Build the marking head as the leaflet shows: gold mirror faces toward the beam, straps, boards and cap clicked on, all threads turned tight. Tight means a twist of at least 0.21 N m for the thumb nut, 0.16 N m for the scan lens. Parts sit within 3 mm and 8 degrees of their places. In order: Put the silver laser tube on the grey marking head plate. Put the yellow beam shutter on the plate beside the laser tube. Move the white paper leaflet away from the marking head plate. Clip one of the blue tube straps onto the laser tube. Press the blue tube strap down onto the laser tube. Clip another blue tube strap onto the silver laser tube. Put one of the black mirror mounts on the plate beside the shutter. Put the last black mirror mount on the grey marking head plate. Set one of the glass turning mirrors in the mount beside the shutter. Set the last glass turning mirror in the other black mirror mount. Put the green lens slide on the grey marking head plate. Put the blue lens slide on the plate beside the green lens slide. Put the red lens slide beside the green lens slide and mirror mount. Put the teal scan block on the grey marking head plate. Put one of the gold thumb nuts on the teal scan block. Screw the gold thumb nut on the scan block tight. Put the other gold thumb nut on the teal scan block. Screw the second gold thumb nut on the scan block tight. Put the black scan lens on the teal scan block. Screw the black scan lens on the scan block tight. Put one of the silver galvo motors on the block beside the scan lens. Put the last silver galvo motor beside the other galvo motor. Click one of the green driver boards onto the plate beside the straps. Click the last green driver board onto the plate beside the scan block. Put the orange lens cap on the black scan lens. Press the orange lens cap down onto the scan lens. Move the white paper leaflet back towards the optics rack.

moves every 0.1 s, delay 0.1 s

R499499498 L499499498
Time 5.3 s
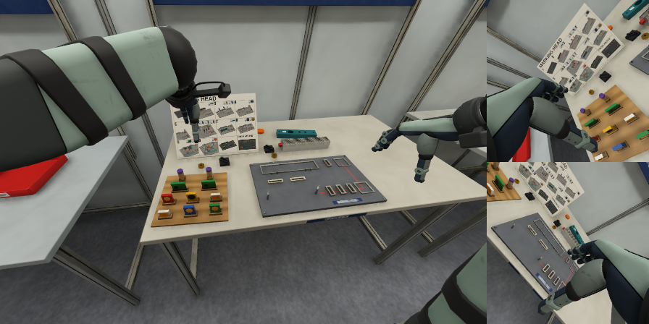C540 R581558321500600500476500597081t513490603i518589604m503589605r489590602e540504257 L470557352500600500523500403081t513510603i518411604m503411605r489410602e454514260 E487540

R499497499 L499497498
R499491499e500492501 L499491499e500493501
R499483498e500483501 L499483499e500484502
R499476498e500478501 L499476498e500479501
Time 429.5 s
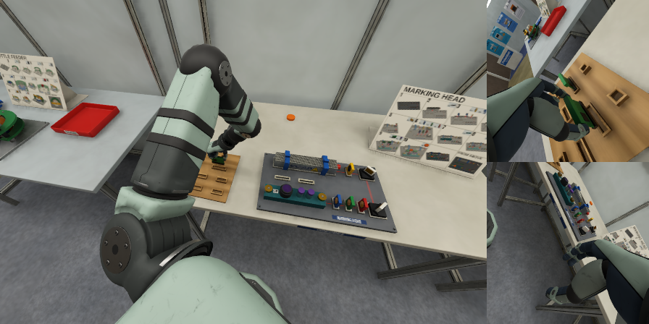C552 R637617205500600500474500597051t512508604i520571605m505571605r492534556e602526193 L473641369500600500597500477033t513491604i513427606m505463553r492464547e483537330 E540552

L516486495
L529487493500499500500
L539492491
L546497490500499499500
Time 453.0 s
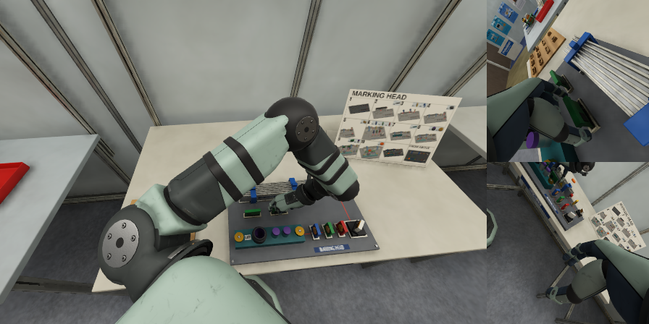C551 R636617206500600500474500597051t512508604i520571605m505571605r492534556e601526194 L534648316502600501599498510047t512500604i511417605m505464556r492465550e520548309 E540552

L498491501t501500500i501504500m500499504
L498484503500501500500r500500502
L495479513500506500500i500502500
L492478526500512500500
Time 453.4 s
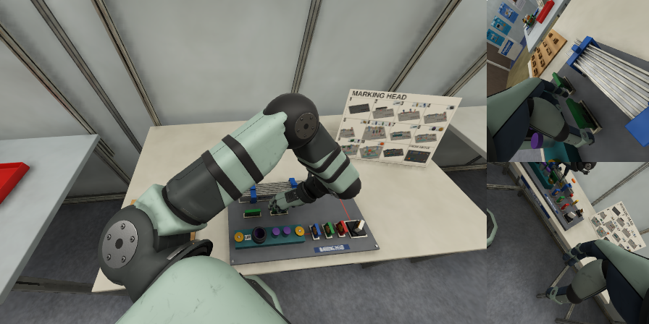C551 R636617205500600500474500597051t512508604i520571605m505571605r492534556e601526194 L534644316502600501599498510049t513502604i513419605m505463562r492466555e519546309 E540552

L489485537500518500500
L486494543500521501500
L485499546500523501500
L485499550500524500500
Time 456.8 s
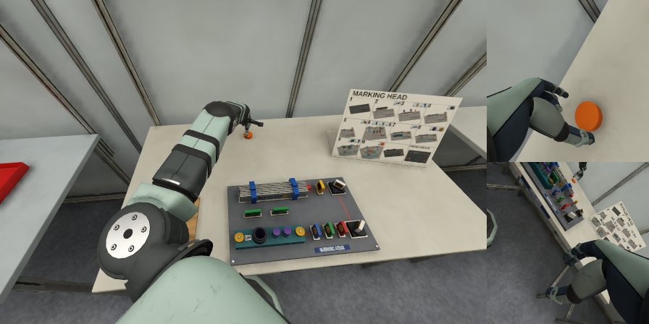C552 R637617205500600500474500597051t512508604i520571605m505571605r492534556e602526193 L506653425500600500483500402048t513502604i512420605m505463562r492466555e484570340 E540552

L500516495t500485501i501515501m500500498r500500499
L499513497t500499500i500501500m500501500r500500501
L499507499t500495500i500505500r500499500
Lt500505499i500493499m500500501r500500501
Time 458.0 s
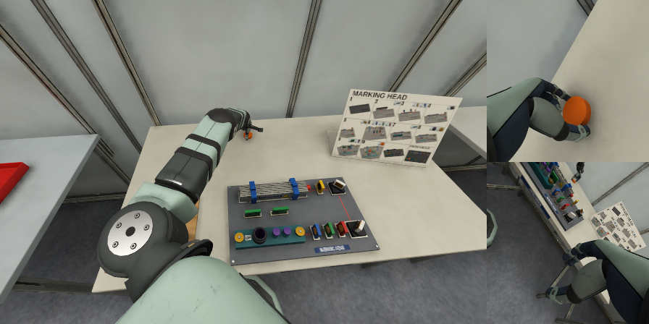C552 R637617205500600500474500597051t512508604i520571605m505571605r492534556e602526193 L506659424500600500483500402032t513492605i513431605m505463562r492466556e485574339 E540552

Lt500497500i500505500
Lt500501500i500501500
Lt500495500i500505500m500500499r500500499
Lt501488499i501510499m500500497r500500497
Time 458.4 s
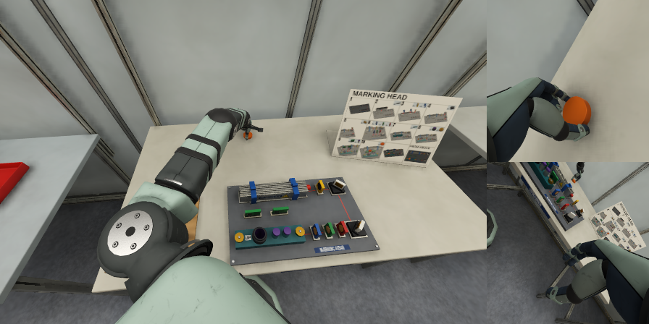C552 R637617205500600500474500597051t512508604i520571605m505571605r492534556e602526193 L506659424500600500483500402030t513491605i513434605m505463562r492466556e485574339 E540552

Lt501484498i501513498
Lt501486498m500500497r500500497
Lt501484498i502516497m500500497r500500498
Lr500500498
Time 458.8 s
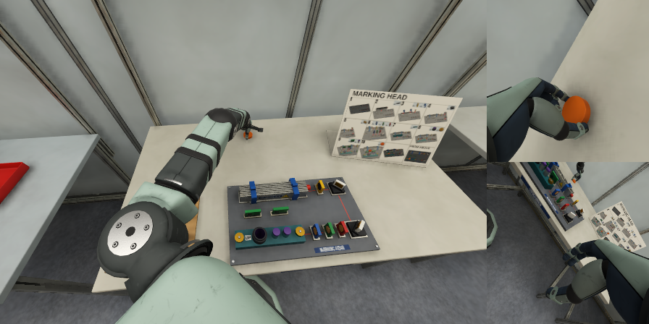C552 R637617205500600500474500597051t512508604i520571605m505571605r492534556e602526193 L506659424500600500483500402026t513488604i513435605m505463559r492466552e485574339 E540552

Lm500500497r500500498
L500499499r500500498
L500495499
L499489499m500500498r500499498
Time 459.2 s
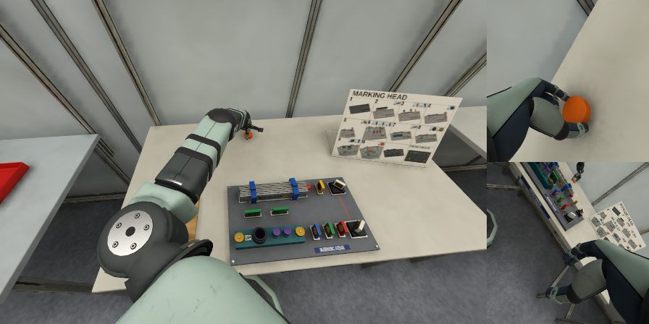C552 R637617205500600500474500597051t512508604i520571605m505571605r492534556e602526193 L506659424500600500483500402026t513488605i513436605m505463555r492466550e485574339 E540552

L498483500
L499480499
L499483499m500499499r500499499
L499491499
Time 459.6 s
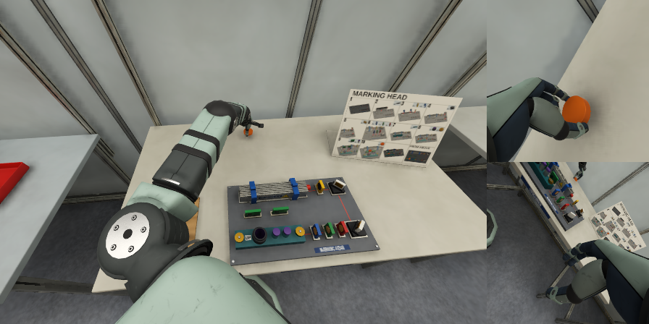C552 R637617205500600500474500597051t512508604i520571605m505571605r492534556e602526193 L506652424500600500483500402026t513488605i513436605m505463554r492465548e485569339 E540552

L499498499499500500500
L499499499
hold
L498492498
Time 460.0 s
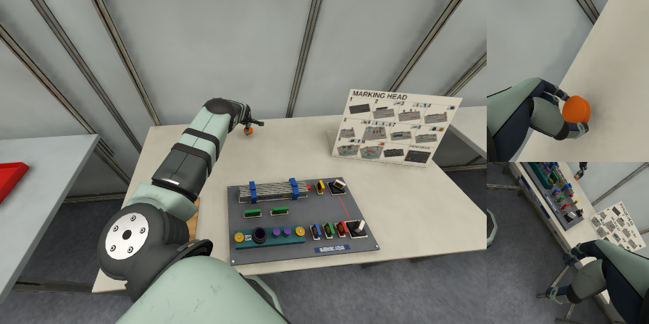C552 R637617205500600500474500597051t512508604i520571605m505571605r492534556e602526193 L506651424500600499483499402027t513488605i513436605m505462553r492465548e485567339 E540552

L498481497500501500500
L501468489500506500500
L503458476500513500500
L504459462501521499500
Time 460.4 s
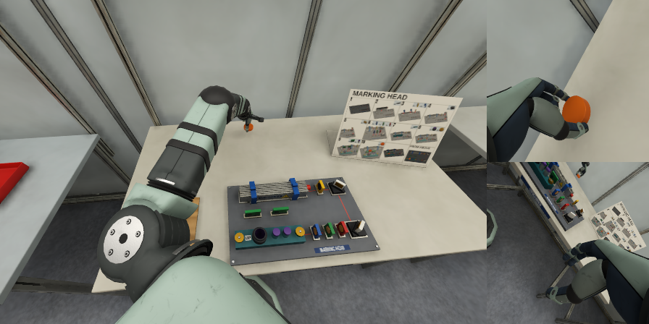C552 R637617205500600500474500597051t512508604i520571605m505571605r492534556e602526193 L507642421500600500477500403026t513488605i513436605m505462553r492465548e484559338 E540552

L505470449500528499500
L505484440500533500500
L503494437500536500500
L501499436499537500500
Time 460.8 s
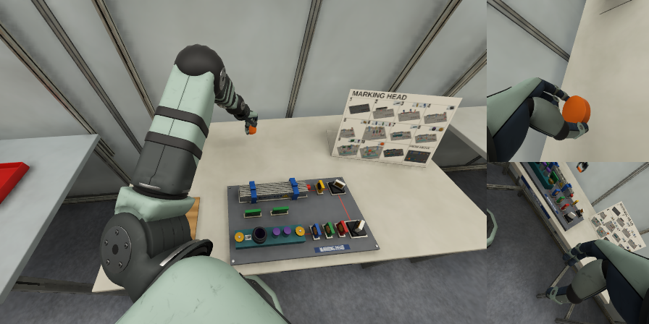C551 R637617205500600500474500597051t512508604i520571605m505571605r492534556e602526194 L509631399500600501439501421026t513488605i513436605m505462553r492465548e480537332 E540552

L500500435499537500500
L500501435499536499500
L501502436499536499500
L502503436499537500500
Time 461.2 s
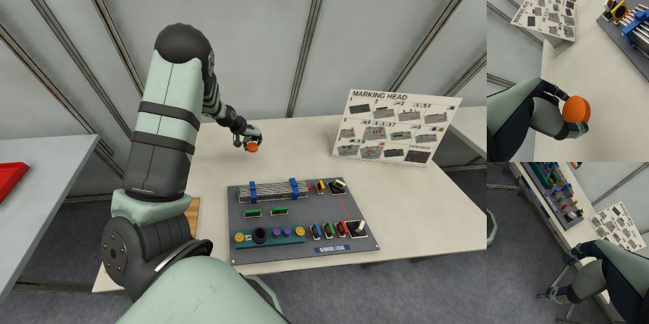C552 R637617205500600500474500597051t512508604i520571605m505571605r492534556e602526193 L510631372501600500408501462026t513488605i513436605m505462553r492465548e477529327 E540552

L501504436499537500500
L501503435499537500500
L501502436499537500500
L502500437499537500500
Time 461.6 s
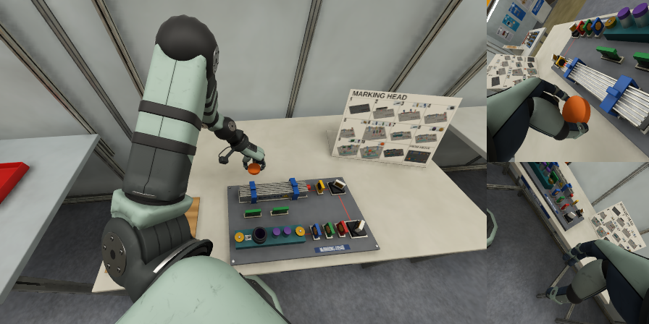C552 R637617205500600500474500597051t512508604i520571605m505571605r492534556e602526193 L511632345501600500401501514026t513488605i513436605m505462553r492465548e479526324 E540552

L503498437499537500500
L503498438499536500500
L503500442499533500500
L504501447499529500500
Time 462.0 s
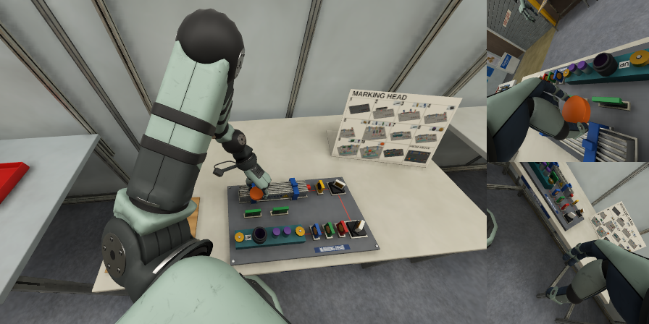C551 R637617205500600500474500597051t512508604i520571605m505571605r492534556e602526194 L512631319501600499421501562026t513488605i513436605m505462553r492465548e489523317 E540552

L503501453499527500500
L502502457499525500500
L501505459499524500500e528504477
L500508467500519500500e523506483
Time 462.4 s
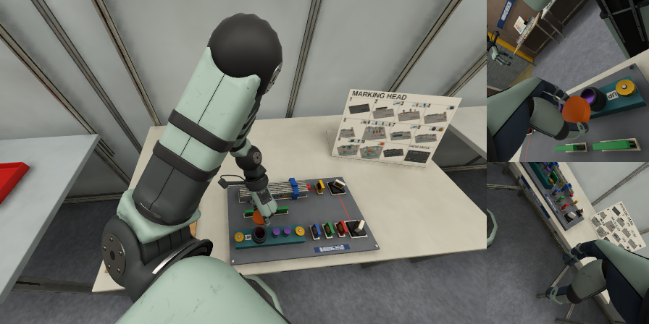C551 R637617205500600500474500597051t512508604i520571605m505571605r492534556e602526194 L514632300500600498451502587026t513488605i513436605m505462553r492465548e500522308 E540552

L498511478500513500500e510506497
L497509489499507500500e501505506
L497505497
L498501500
